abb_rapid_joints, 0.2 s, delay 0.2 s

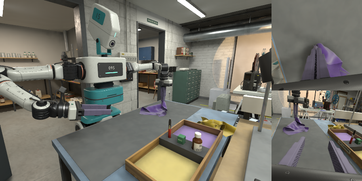R joints 80 96 -108 121 -3 44 -115, 364 -198 145, 31 94 -17, 95 -31 1, 64. L joints 119 82 -118 127 93 -88 -47, 338 355 73, 0 0 -100, 100 0 0, 2. Torso joints 356. Base. Camera 892 -532 364, -68 70 -20, 72 70 -1
T_ROB_R: MoveAbsJ [79.6,95.9,-107.6,121.4,-3.0,43.7,-115.2], vmax, fine, tool0;
T_ROB_R: g_MoveTo 64.1;
T_ROB_L: MoveAbsJ [118.7,82.5,-118.2,126.6,93.2,-87.9,-46.9], vmax, fine, tool0;
T_ROB_L: g_MoveTo 2.0;
Set_torso [356.4];
Set_base [0.0,0.0,0.0];

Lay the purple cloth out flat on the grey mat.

T_ROB_L: MoveAbsJ [115.2,83.3,-119.9,125.9,89.6,-84.3,-48.2], vmax, fine, tool0;
T_ROB_L: g_MoveTo 0.0;
Set_base [-0.1,0.0,0.0];
